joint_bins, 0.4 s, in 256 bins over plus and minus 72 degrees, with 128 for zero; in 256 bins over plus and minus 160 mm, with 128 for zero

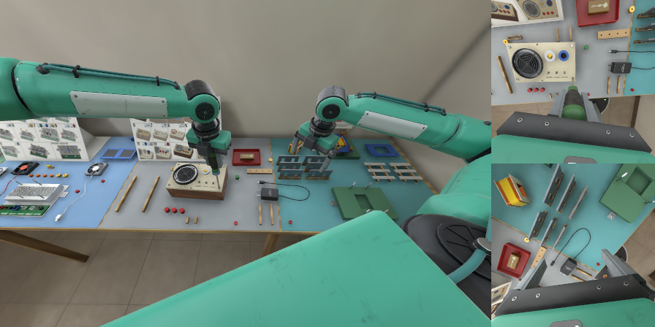R joints 76 79 -73 129 90 -94 -61, 424 -374 185, 0 0 -100, -94 -34 0, 110. L joints 112 11 -106 104 107 -74 52, 485 -55 222, 3 -1 -100, -59 -81 -1, 29. Torso joints 625. Base. Head -20 49. Camera 127 -29 611, 62 -23 -75, -34 -94 0

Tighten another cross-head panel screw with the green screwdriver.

128 128 128 128 128 128 128 255 120 130 136 128 124 121 41 0 128 128 128 128 128 128
